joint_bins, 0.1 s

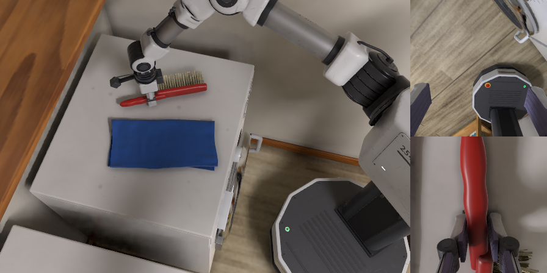R joints 127 58 76 -45 -45 -1, 476 -658 17, 0 0 -100, -28 -96 0, 21. L joints 128 0 66 0 -61 0, 680 247 209, 0 0 -100, 0 -100 0, 96. Torso joints 685. Camera 667 10 1139, -22 -37 -90, -86 51 0

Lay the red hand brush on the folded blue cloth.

134 129 130 124 124 131 0 128 128 128 128 128 128 255 128
